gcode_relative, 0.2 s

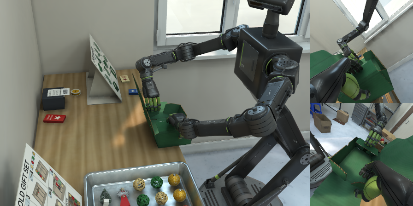R 493 -142 874, -14 -1 -99, -7 100 0, 43, tips 15 18 125, 21 76 126, 4 75 126, -13 76 122, -28 78 110. L 435 88 882, 3 -46 -89, -5 88 -46, 63, tips 15 -8 125, 21 -86 126, 4 -86 125, -13 -86 122, -27 -88 109. Base. Camera 806 1357 1791, -17 -85 -51, -98 19 2

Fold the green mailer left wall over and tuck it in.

T1 G91 G1 X-1.9 Y0.6 Z-7.8 A0.0 B0.0 C0.0 S43.4
T2 G91 G1 X0.0 Y0.0 Z0.0 A0.0 B0.0 C0.0 S62.8
